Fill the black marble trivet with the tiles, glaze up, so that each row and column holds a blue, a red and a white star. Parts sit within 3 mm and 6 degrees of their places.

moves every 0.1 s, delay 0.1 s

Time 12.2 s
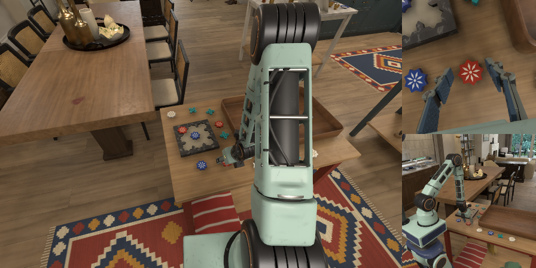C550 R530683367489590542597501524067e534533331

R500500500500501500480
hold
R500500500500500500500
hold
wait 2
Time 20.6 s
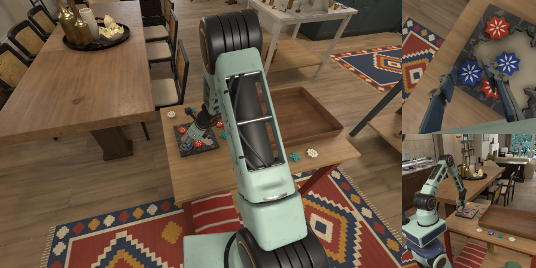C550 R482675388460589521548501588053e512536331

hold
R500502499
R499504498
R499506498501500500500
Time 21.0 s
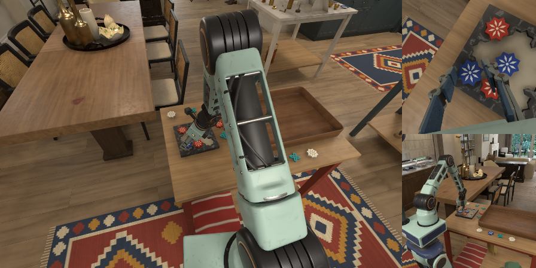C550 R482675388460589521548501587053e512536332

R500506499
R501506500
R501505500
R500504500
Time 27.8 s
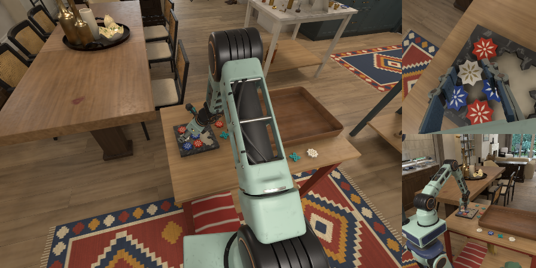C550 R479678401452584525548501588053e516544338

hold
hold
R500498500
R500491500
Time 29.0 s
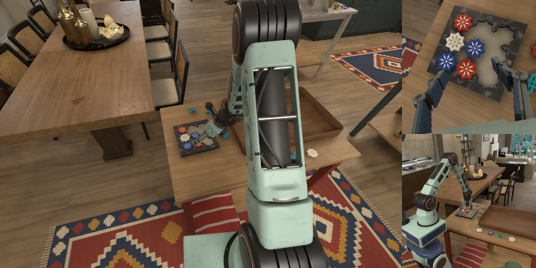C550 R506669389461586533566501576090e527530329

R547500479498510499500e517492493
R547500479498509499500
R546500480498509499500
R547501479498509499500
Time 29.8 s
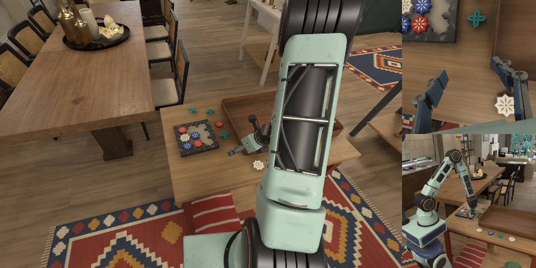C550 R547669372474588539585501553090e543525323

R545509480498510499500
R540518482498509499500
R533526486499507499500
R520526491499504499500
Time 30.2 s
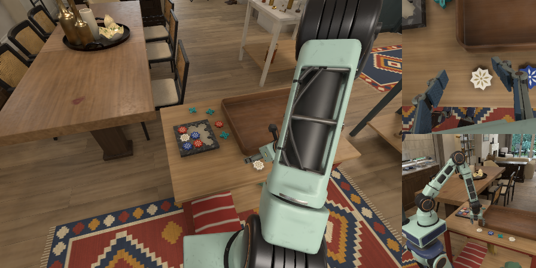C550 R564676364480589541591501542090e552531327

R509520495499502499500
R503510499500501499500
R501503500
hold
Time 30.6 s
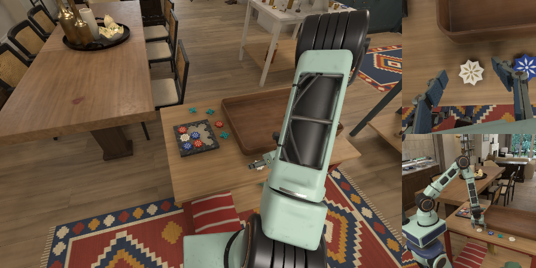C550 R567681363481589541592501540090e554535330

R499500500
hold
hold
R501502500500501499477
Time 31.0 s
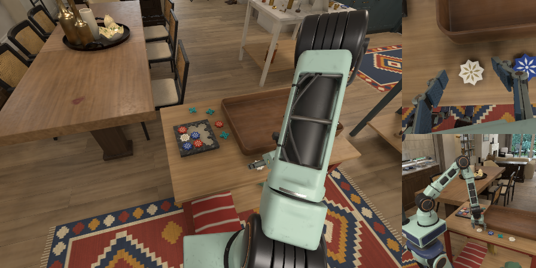C550 R567681363482589541592501540090e554535330

R501504501501501499500
R500504501
hold
hold
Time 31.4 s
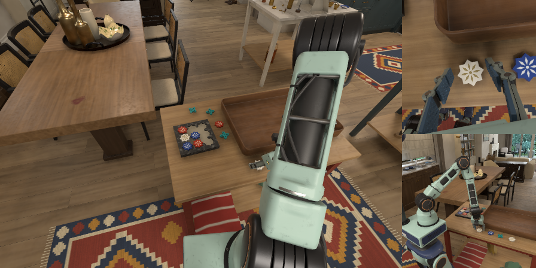C550 R567683363483589542592499539067e554537331

R500500500500500500480
hold
hold
hold
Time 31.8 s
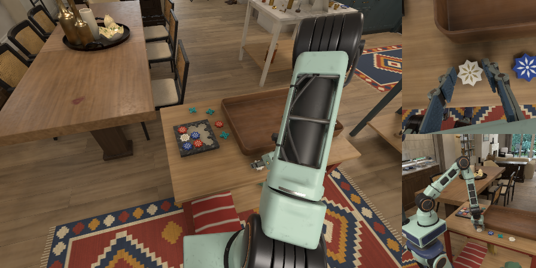C550 R567683363483589542592499540053e554537331

hold
hold
R500499500500500500490
R500491500
R500480500
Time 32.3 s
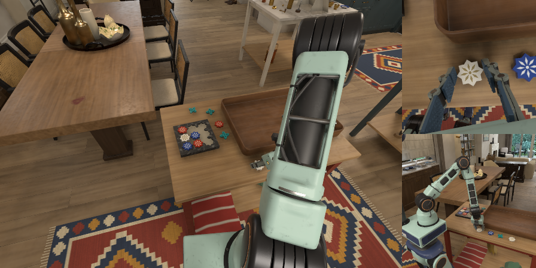C550 R567683363483589542592499539053e554536331

R497468501500498500500
R492461505500496500500
R479469513500492500500
R464484520500488500500
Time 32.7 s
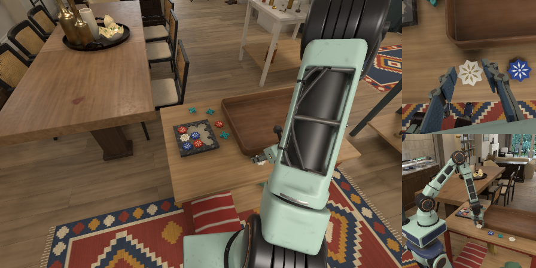C550 R564668365481589541590499543053e549523321

R456495525500487500500
R455498526500487501500
R455499526500486501500
R455500526500486501500e479507510
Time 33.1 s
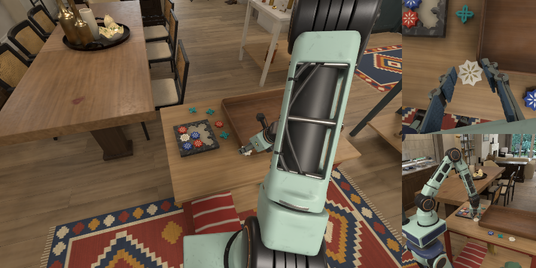C550 R546666375473589536580500560053e540524322

R455500525501486501500e478508511
R455500525501486501500e479508510
R455500525501487500500e480509510
R456501526500487500500
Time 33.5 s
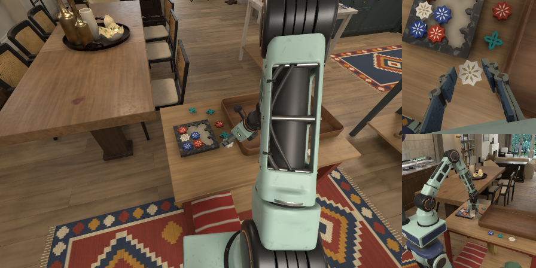C550 R526666386466589530565500576053e531528327

R460509523500487501500
R466517519501488501500
R479520511501492501500
R493517504501496500500
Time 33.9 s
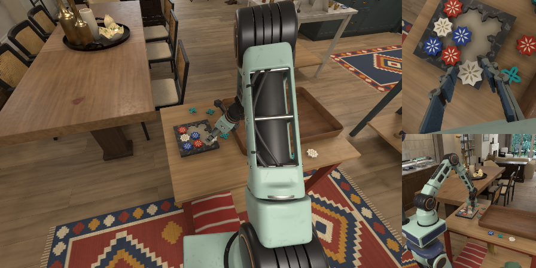C550 R509671395460589522550501586053e525536334

R500510500
R501504500
hold
hold
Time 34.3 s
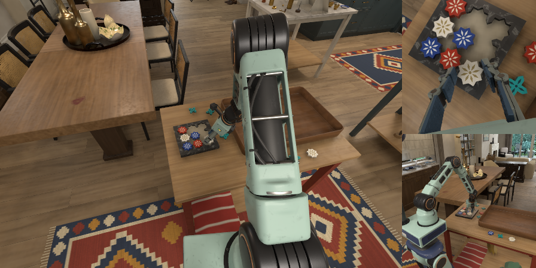C550 R509675395460589522548500588053e526538335

R500502501
R500505502499500500500
R500507502
R501506501
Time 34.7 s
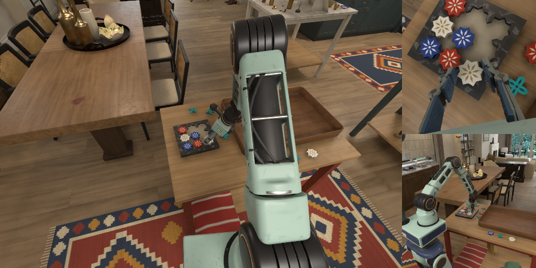C550 R509676396460589522548501587053e525540336

R501506499
R500505499
R500504500
R500502500500500500515
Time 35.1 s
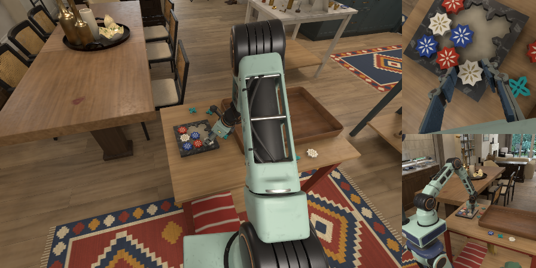C550 R509679396460589522548501587053e526541337

R500500500500500500509
hold
hold
R500499500
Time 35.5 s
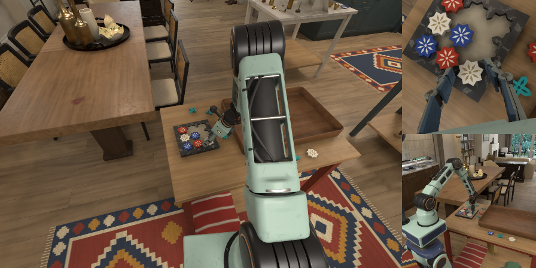C550 R509679396460589522548501587062e526541338

R500491500
R504482499500502500528
R518477495500506500500
R533479490501510500500
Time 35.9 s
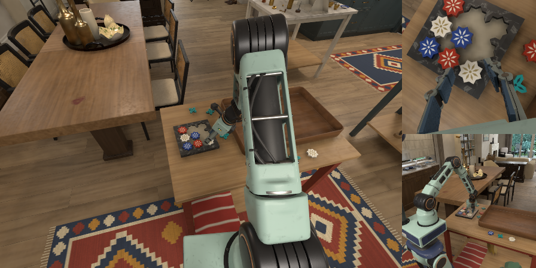C550 R512673395461589523552500585070e527536334

R544487486501512500500
R548495484500513500500
R550499484500513500500
R550500484500513500500e521496494
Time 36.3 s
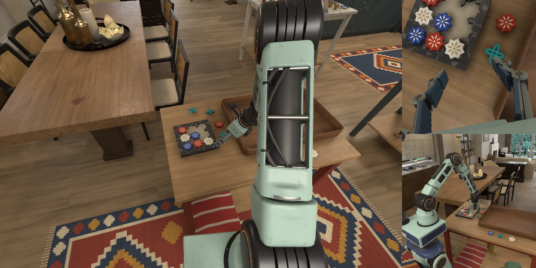C550 R530669389465589531566500575090e534531330

R550500484500513500500e519498495
R550501484500513500500
R550501484500513500500
R550500484500513500500
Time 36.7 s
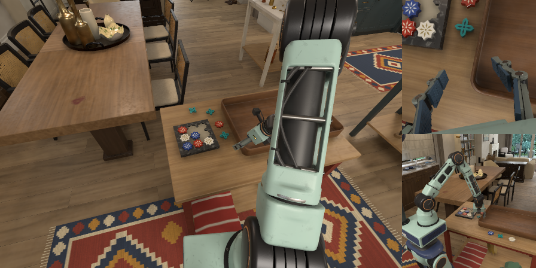C550 R554669382473588538581499559090e546529327

R550500484500513500500
R550501484500513500500
R550504484500513500500
R549508484501513500500
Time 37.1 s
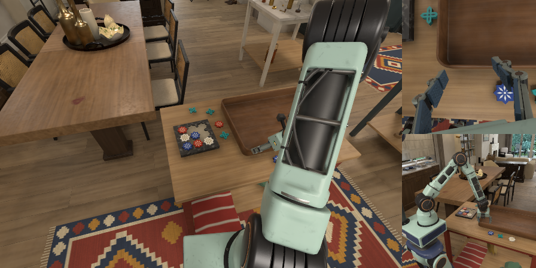C550 R577670375480588543591500542090e556530325

R543517486501511500500
R535525489500509500500
R522526493500507500500e515522511
R510520497
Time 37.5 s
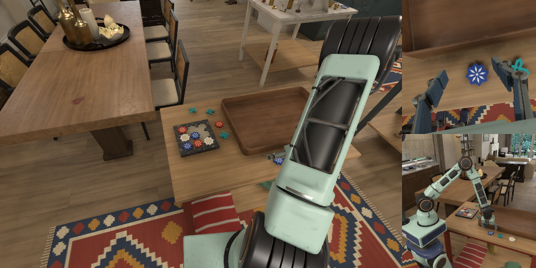C550 R592679370486588546596500529090e565538327

R503511499500501499500
hold
hold
hold
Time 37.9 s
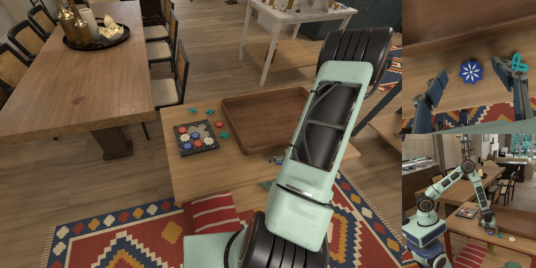C550 R593682370487588546596500528090e567541329

R501502500500501501477
R502504501500501502500
R501503501500500502500
R500501500
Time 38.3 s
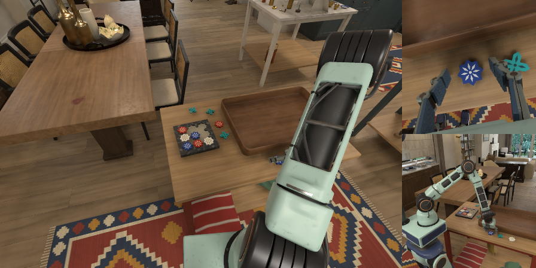C550 R593683370485587546596502527067e568542329

hold
R500500500500500500480
hold
hold
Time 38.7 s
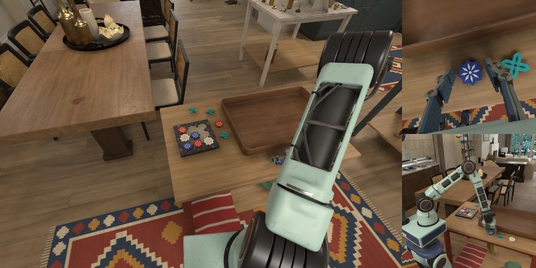C550 R593683370485587546596502527054e568542329

hold
hold
hold
R500499500500500500490
R500491500
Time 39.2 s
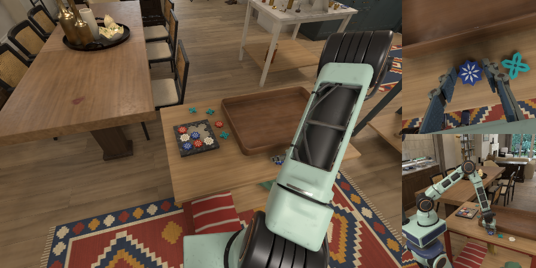C550 R593683370485587546596502527053e568542329

R500479500
R496465502
R490459506
R476469515
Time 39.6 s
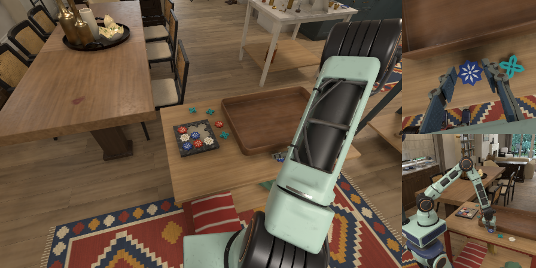C550 R592672371485587547596502527053e562532324

R462485523
R454496527
R453499527
R454499527501500499500
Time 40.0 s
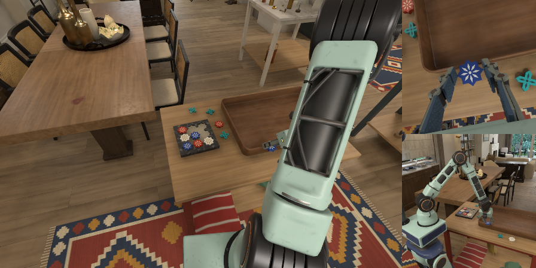C550 R578665379485588546596502528053e554527323

R454500527
R453500526
R453500527
R454500527
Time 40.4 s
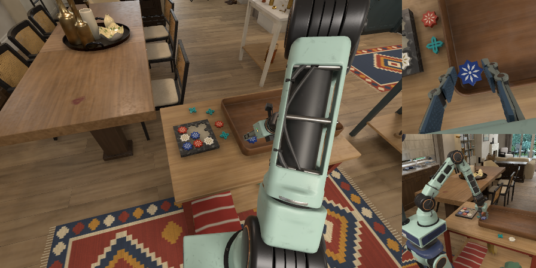C550 R557665390486587546596501528053e543527325

R454500527
R454499527501500500500
R453499527
R453499527e479508507
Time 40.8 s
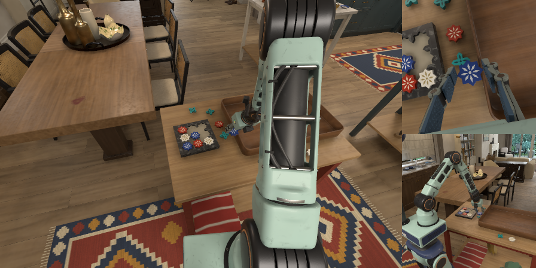C550 R534666403486587546596501527053e532529328

R454499527
R454499528501500500500
R455500528501500499500
R458507526
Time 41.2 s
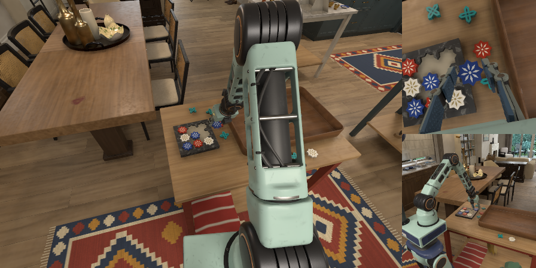C550 R514666415486587546596501528053e519534332

R463516522501500500500
R478520513
R493519506
R500510502
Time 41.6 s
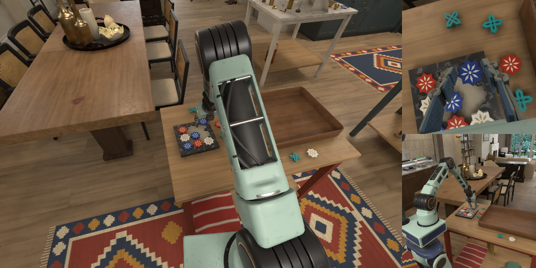C550 R501673422486587547596500528053e512543336

R501504500
hold
hold
hold
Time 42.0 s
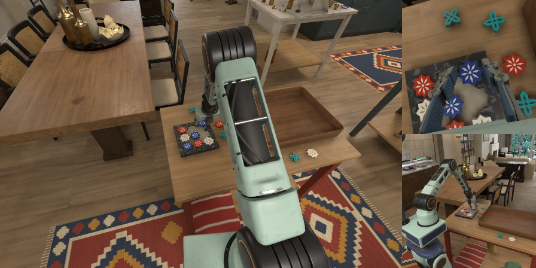C550 R501675422486587547596501528053e513544337

hold
R501500500
hold
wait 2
R500503500499500500500
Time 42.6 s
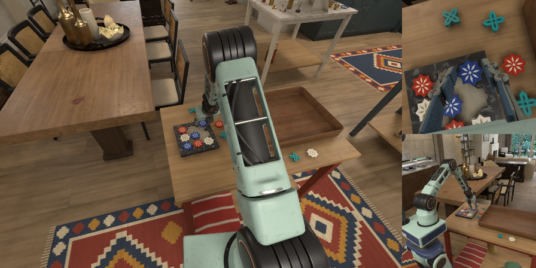C550 R501675422486587547596501528053e513544337

R500505500498500501500
R498506499498500501500
R500506500
R500506500
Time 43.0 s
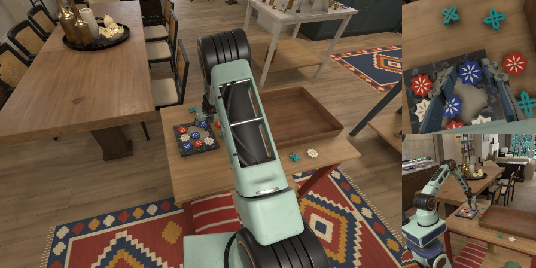C550 R501676422485588545596502528053e511545337

R500506500
R500504500
R500502500500500500514
R500501500500500500509
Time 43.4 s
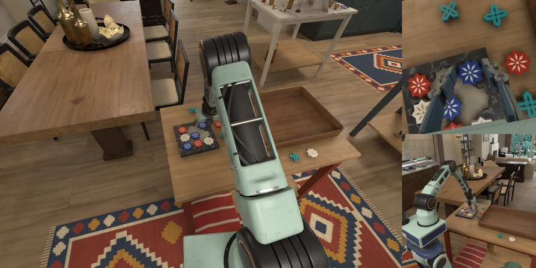C550 R501679422485588545596502528053e512547339

hold
hold
R501499500
R502491500500501500500
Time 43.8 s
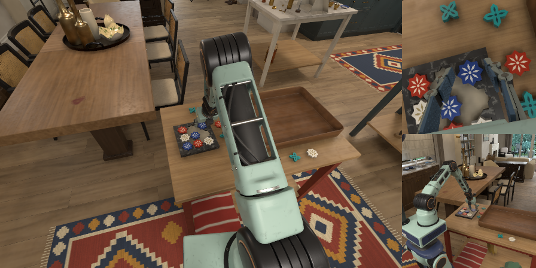C550 R501679422485588545596502528062e512547339

R504482501500504500512
R512480502501509500500
R521486504501514499500
R527493505501518499500
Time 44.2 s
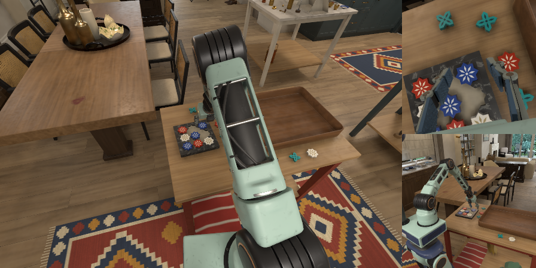C550 R506672423491588547599502515074e507543335

R528498505501518500500
R529504505501518500500
R530509505501517499500
R522514503501511499500
